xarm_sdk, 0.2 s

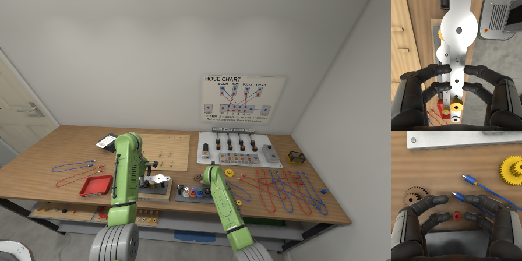R 579 -74 8, 44 -3 -90, -7 -100 0, 26, tips 19 -21 131, 18 20 130, -18 20 130, -18 -20 130. L 483 271 158, 0 0 -100, -100 -1 0, 18, tips 18 18 129, 18 -16 130, -18 -16 130, -18 17 130. Base. Camera 119 4 778, 77 3 -63, 3 -100 0
right.set_servo_cartesian([579.5, -74.5, 7.7, -179.8, -26.1, -4.2])
right.set_gripper_position(172)
right.move_thumb(18.8, -21.3, 131.1)
right.move_index(18.4, 20.3, 130.5)
right.move_middle(-18.4, 20.4, 130.3)
right.move_ring(-18.4, -19.9, 130.4)
left.set_servo_cartesian([483.1, 270.8, 157.9, -179.9, 0.2, -89.4])
left.set_gripper_position(118)
left.move_thumb(18.4, 17.5, 129.3)
left.move_index(18.4, -16.0, 130.1)
left.move_middle(-18.4, -16.3, 129.7)
left.move_ring(-18.4, 17.3, 129.9)
base.move(0.0, 0.0, 0.0)

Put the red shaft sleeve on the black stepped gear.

right.set_servo_cartesian([579.5, -74.4, 6.8, -179.8, -26.1, -4.2])
right.set_gripper_position(123)
right.move_thumb(18.8, -19.5, 129.0)
right.move_index(18.4, 16.6, 129.4)
right.move_middle(-18.4, 16.8, 129.3)
right.move_ring(-18.4, -16.9, 128.9)
left.set_servo_cartesian([483.5, 270.8, 158.3, -179.9, 0.2, -89.4])
left.set_gripper_position(19)
left.move_thumb(18.4, 5.3, 122.0)
left.move_index(11.4, 5.0, 117.1)
left.move_middle(-25.4, 4.7, 116.7)
left.move_ring(-25.4, -3.7, 117.9)
base.move(0.0, 0.1, 0.0)
